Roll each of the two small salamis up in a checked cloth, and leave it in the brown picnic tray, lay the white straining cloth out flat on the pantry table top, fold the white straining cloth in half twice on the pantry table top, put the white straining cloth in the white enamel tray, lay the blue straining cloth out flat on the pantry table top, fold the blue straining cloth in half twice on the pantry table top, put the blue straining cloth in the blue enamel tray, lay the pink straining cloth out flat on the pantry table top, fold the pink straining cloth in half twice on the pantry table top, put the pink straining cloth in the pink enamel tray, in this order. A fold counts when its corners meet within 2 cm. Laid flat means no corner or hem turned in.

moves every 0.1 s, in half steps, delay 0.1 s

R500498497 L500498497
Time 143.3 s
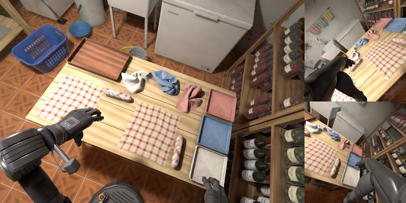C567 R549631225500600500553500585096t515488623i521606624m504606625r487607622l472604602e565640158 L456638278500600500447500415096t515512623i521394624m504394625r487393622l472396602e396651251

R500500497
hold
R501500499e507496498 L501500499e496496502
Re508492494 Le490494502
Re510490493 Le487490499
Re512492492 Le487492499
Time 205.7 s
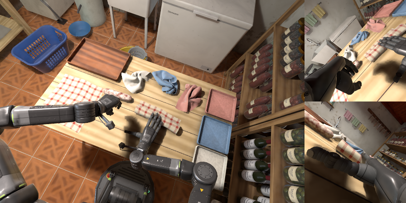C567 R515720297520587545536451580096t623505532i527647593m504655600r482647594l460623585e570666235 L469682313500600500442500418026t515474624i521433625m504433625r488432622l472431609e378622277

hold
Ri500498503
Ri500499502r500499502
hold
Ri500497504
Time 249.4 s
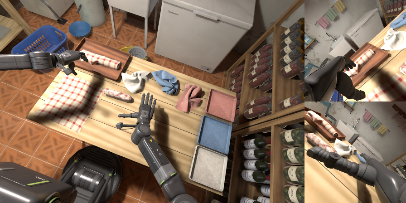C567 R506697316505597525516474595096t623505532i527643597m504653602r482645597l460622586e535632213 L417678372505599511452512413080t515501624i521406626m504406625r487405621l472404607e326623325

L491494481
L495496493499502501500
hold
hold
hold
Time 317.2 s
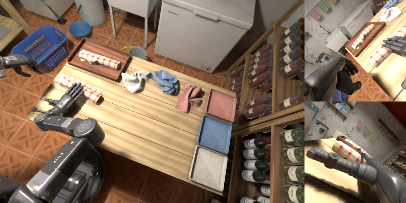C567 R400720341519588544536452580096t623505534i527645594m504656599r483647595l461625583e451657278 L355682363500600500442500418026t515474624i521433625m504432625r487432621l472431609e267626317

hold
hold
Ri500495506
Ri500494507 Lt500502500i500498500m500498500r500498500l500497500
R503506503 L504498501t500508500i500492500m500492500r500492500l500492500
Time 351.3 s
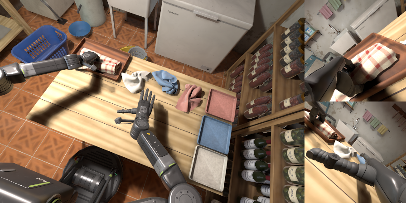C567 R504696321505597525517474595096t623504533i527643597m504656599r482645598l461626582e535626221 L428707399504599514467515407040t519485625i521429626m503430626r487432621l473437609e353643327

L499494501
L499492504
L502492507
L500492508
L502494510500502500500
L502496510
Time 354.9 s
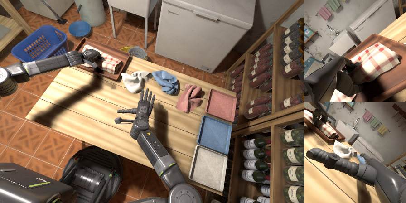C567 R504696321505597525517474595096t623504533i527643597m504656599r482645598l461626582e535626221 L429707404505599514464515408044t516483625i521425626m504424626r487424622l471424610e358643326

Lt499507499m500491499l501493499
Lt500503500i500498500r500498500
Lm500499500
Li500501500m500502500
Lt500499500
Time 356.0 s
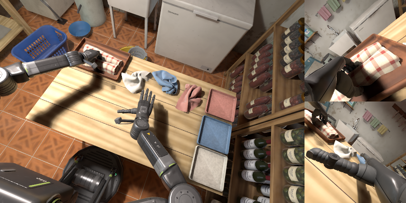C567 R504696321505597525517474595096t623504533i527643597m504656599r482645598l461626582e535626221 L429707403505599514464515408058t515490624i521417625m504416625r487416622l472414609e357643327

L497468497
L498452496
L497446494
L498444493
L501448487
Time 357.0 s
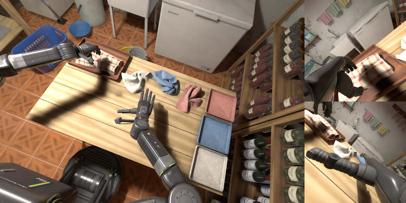C567 R504696321505597525517474595096t623504533i527643597m504656599r482645598l461626582e535626221 L432687396505599513460514409058t515490624i521417625m504416625r487416622l472414609e352633327

L517474453500508500500
L517474453500510500500
L518474451500510500500
L516472450500508500500
L517474453499508499500
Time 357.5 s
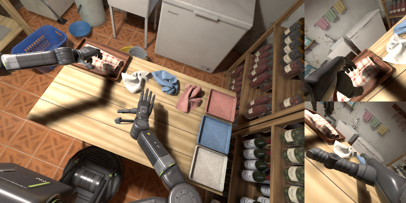C567 R504696321505597525517474595096t623504533i527643597m504656599r482645598l461626582e535626221 L437681384506599513453514413058t515490624i521417625m504416625r487416622l472414609e348629327

L513478463
L507484474500504500500
hold
L500496494
hold
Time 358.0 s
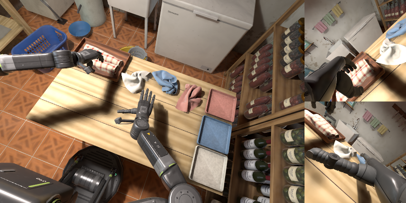C567 R504696321505597525517474595096t623504533i527643597m504656599r482645598l461626582e535626221 L440677377507599513450514415058t515490624i521417625m504416625r487416622l472414609e348627327

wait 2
Rt490488532i496477521m500460525r505463524l510481519
Rt468481560i494466526m499457524l510482518
Rt439480573i495469522m499459519r504470517
Rt413490557i498484509m500482504r501489504
Rt426501532i500493503m500492502l502496503
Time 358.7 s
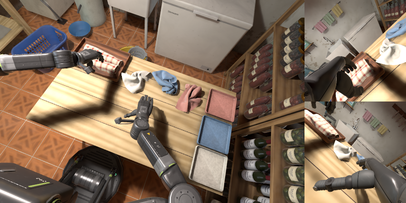C567 R504696321505597525517474595096t580483602i521611622m504612624r487609621l470608599e535626221 L440677377507599513450514415058t515490624i521417625m504416625r487416622l472414609e348627327

hold
Ri500497501
Rt491502500
Rt495501500
R493496507t496506502i500496501m500494500r500494500l500496502 L489498498500502500500
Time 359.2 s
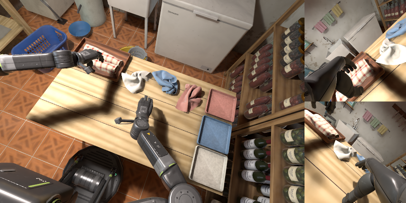C567 R504696321505597525517474595096t517488623i521604625m504607625r487607622l472605602e535626221 L440677377507599513450514415058t515490624i521417625m504416625r487416622l472414609e348627327

R484494523t499511501i500491500m500488500r500489500l500492505 L473496494501504499500e472490498
R472490542t500516501i500490500m500488500r500488500l500492504 L456494489501506499500e452492496
R464488557497500500500t500513500m500488500r500488500 L440490485503508497500e433494493
R462486565t500511500i500492499m500488500r500488500l500495503 L434490483503510497500
R459486568t500512500i500489500m500488500r500488500l500491503 L431490483503512497500
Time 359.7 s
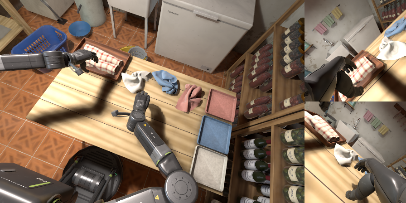C567 R499694330505597524517475595072t515504624i521592626m504592625r487591622l472596606e532624230 L431676375509599514446516417058t515490624i521417625m504416625r487416622l472414609e339626327

R460486567499500499500t500513500i500489500m500488500r500488500l500488503 L434492480503512497500
R462488565t500511500i500488500m500488500r500488500l500490501e463488572 L433490481503510497500
R463486567499500501500t500501500i500499500m500499500r500495500l500493499e459486571 L434490483503510497500
R463488567499500501500t500507499i500495499m500498499r500496500l500493498e456490568 L434490483503510497500
R463488567t500501500i500496500m500497500l500505499e454494564 L434492483503510497500
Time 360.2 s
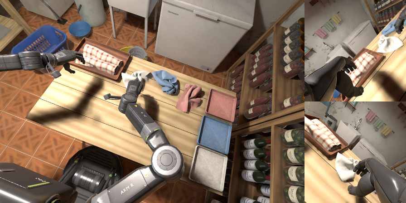C567 R489691348504597522517477596046t515517624i521578626m504578625r487576622l473579610e524621249 L414674371513598516439520424058t515490624i521417625m504416625r487416622l472414609e319625321

R462488565499500499500t500503500l500501500e450494563 L434494483503510497500
R463484567t500505499i500497500m500498500l500498500 L436492481506510497500
R463486567t500501500i500499500m500499500l500499500 L434490480506510497500
R466496564499500501500l500496500 L434490480503512497500
R467502565499500501500 L434488477504512496500
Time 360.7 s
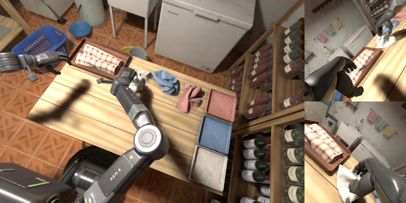C567 R481689364505598521517479596036t515523624i521573625m504574625r487574622l472578609e511620265 L399673367516597519433525430058t515490624i521417625m504416625r487416622l472414609e301627312

R473512565497502500500 L435488473505512494500
R477524566497504500500t500499500 L434488469507512493500
R484526556497506500500e434532545 L442488471507510493500
R489522539e448524533 L457490476505508494500
R497512521500502500500 L477492484504506496500
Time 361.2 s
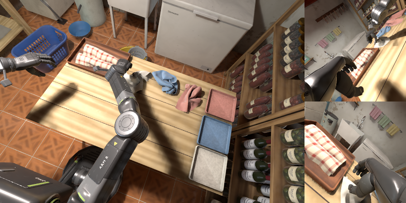C567 R473694382504598517520482596038t515521624i521573625m504573625r487574622l473576609e495626278 L381670360524594522428533439058t515490624i521417625m504416625r487416622l472414609e285630297

R502504507
hold
hold
hold
hold
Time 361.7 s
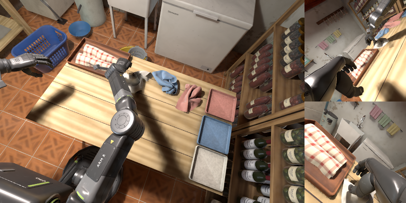C567 R473695384504598517520482596038t515520624i521573625m504573625r487574622l473576609e491628280 L380669359526594523427535441058t515490624i521417625m504416625r487416622l472414609e283630293

hold
R503498497
R506498497 L503498497
hold
hold
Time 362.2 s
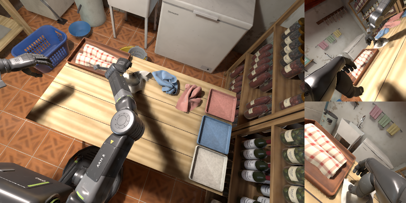C567 R473695384504598517520482596038t515520624i521573625m504573625r487574622l473576609e491628280 L379670359526594522427534440058t515490624i521417625m504416625r487416622l472414609e283630293

hold
R503506497
R503516497497500500500
R504526498496500502500
R504530498496500502500
R504534498496500502500
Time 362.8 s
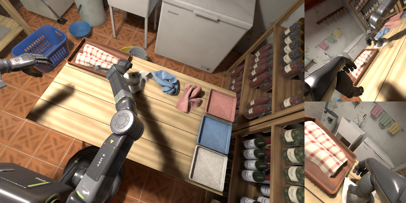C567 R474699384504599515520484597038t515520624i521573625m504573625r487574622l473576609e491631280 L380670359526594522427534441058t515490624i521417625m504416625r487416622l472414609e283630293

R503532500496500502500
R503532500496500502500
R504532498497500500500
R504526498497500500500
R503516500497500500500
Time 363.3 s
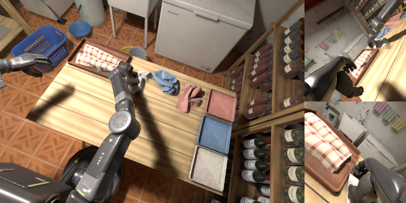C567 R474708384503599512520488597038t515520624i521573625m504573625r487574622l473576609e488638282 L380670359526594522427534441058t515490624i521417625m504416625r487416622l472414609e283630293

R501506499
hold
hold
hold
Rt500503500i500497500m500497500r500496500l500498500
Rt500504500i500495500m500495500r500495500l500496500
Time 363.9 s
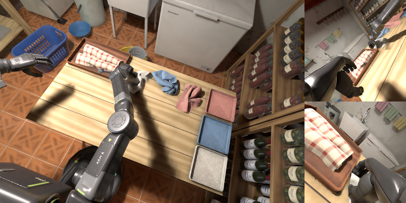C567 R475710384503599510520490597038t515520624i521573625m504573625r487574622l473576609e486640282 L380670359526594522427534441058t515490624i521417625m504416625r487416622l472414609e283630293

Rt500504500i500495500m500495500r500495500l500496500
Rt500504500i500495500m500495500r500495500l500496500
Rt500503500i500495500m500495500r500495500l500495500
Rt500504500i500495500m500495500r500495500l500495500
Rt500504500i500495500m500495500r500495500l500495500
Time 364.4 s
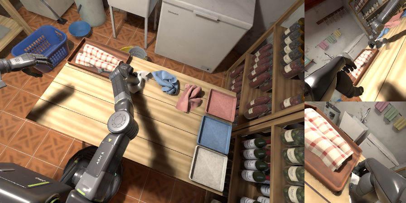C567 R475710384503599510520489597026t515525624i521566625m504566625r488567622l472570610e486640282 L380670359526594522427534441058t515490624i521417625m504416625r487416622l472414609e283630293

Rt500504500i500495500m500495500r500495500l500494500
Rt500504500i500495500m500495500r500495500l500494500
Rt500504500i500495500m500495500r500495500l500494500
Rt500504500i500494500m500495500r500495500l500494500
Rt500504500i500494500m500495500r500494500l500494500
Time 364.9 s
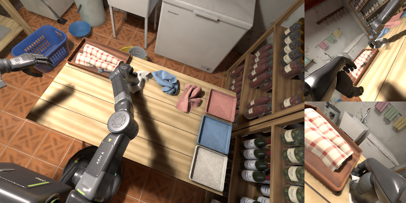C567 R475710384503599510520489597014t515530624i521559626m504559625r487560622l472562610e486640282 L380670359526594522427534441058t515490624i521417625m504416625r487416622l472414609e283630293

Rt500504500i500494500m500495500r500494500l501494500
Rt500505500i500494499m500495500r500494500l501494500
Rt500505500i500493499m500494500r500494500l500494500
Rt500506500m500494500r500495500
Rt500507499
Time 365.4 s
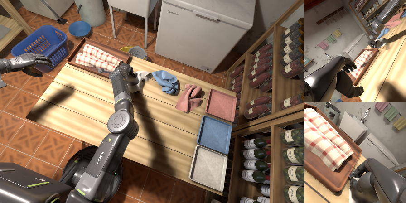C567 R475710384503599510520489597001t515535625i521552626m504552626r487550622l472552610e486640282 L380670359526594522427534441058t515490624i521417625m504416625r487416622l472414609e283630293

R501496496t500505499m500497499
R503486494t501514496i499492497m501495497
R505472491t502522492i498488495m501492496
R507458490t503527489i498486494m501491495
R507452487e519462491
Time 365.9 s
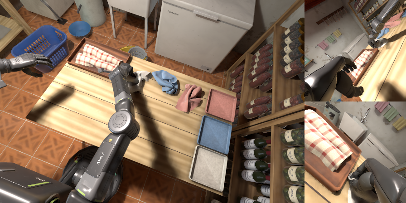C567 R475708384503599510520489597000t515536625i521549625m504550627r487547622l472549610e488638281 L380670359526594522427534441058t515490624i521417625m504416625r487416622l472414609e283630293

R508448483503498500500e524456492
R506450479
R505452477506496500500
R503452476508494500500
R506452473508492500500
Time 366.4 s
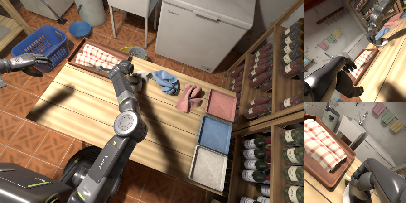C567 R476696380503599513519487597000t514536625i520549625m504550627r487547622l472549610e495628278 L380670359526594522427534441058t515490624i521417625m504416625r487416622l472414609e283630293

R506452473508492500500
R506452473508492500500
R503454473508492500500
R505454474510494498500e527468471
R505456474507494498500
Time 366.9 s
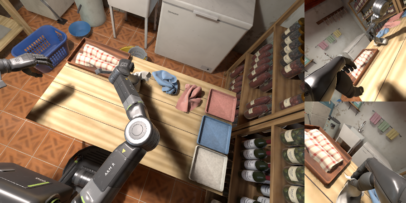C567 R477684374503598521512479597000t514536625i520549625m504549627r487547622l472549610e505620270 L380670359526594522427535441058t515490624i521417625m504416625r487416622l472414609e283630293

R505464480506494500500
R502474486
R502488491503498500500
hold
R501498499
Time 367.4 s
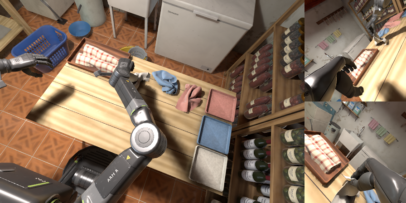C567 R478676370503597526508474596000t514536625i520549625m504549626r487547622l472549610e509615265 L380670359526594522427534441058t515490624i521417625m504416625r487416622l472414609e283630293

hold
hold
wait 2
R498480493503498500500
R495462487506496500500
R492442482507496501500
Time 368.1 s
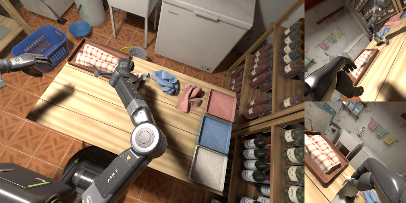C567 R478676370503596526508473596000t514536625i520549625m504549626r487547622l472549610e509615265 L380670359526594522427534441058t515490624i521417625m504416625r487416622l472414609e283630293

R491434478508494500500
R489426479508494500500e510464474
R491428481508494500500e509466476
R491428481508492500500e507464474
R491428481508492500500
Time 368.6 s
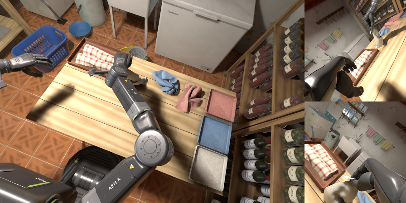C567 R475659366502594534503466594000t514536625i520549625m504549626r487547622l472549610e513608259 L380670359526594522427534441058t515490624i521417625m504416625r487416622l472414609e283630293

R489428479510492501500
R491428478510494501500
R488430475510494501500
R483432471508492500500
R479434467508490500500e507472469
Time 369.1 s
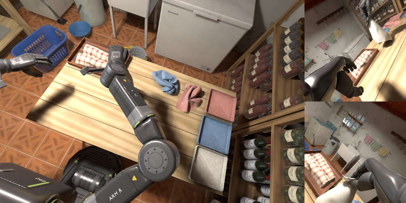C567 R472641362499591541497459591000t514536625i520549625m504549626r487547622l472549610e515601252 L380670359526594522427534441058t515490624i521417625m504416625r487416622l472414609e283630293

R476436464509488502500e507474469
R476436461509488502500e507478469
R476438461507490501500e507482471
R476438461508490500500e505480472
R474438463509488502500e505480472
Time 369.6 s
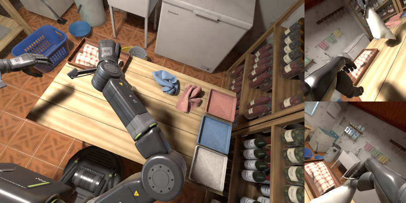C567 R466625354494588548489452587000t514536625i520549625m504549626r487547622l472549610e517596244 L380670359526594522427534441058t515490624i521417625m504416625r487416622l472414609e283630293

R474440463509488502500
R474438463509488502500
R474440463507490501500
R474442463507490501500
R480454471507492501500
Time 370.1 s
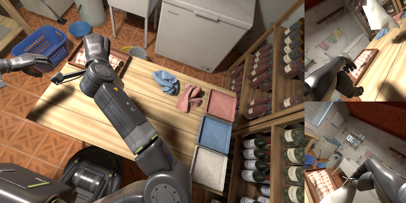C567 R458610345489584553482446582000t514536625i520549625m504549626r487547622l472549610e518591238 L380670359526594522427535441058t515490624i521417625m504416625r487416622l472414609e283630293

R488470481504494501500
R494484489
R500492494500498500500
hold
hold
